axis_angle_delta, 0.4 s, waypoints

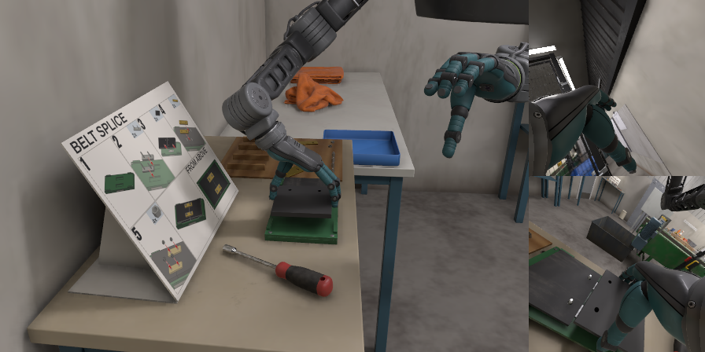R 503 -13 50, -3 -1 -100, -75 66 1, 96, tips 15 -16 121, 21 112 121, 4 111 123, -13 111 120. L 539 324 299, 79 22 -57, -55 -15 -82, 96, tips 15 12 123, 21 -106 124, 4 -106 125, -13 -107 122. Base. Camera 1045 698 479, -49 -78 -39, -84 54 -2

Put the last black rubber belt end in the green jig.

right position: -0.1 0.0 -0.5; rotation: 0.71 -0.70 -0.04 1.0; thumb: -0.2 1.4 0.3; index: 0.0 -0.9 0.3; middle: 0.0 -0.8 0.1; ring: 0.0 -0.6 0.2
left position: 0.0 0.0 0.0; thumb: 0.0 0.0 0.0; index: 0.0 0.0 0.0; middle: 0.0 0.0 0.0
base: 0.0 0.0 0.0
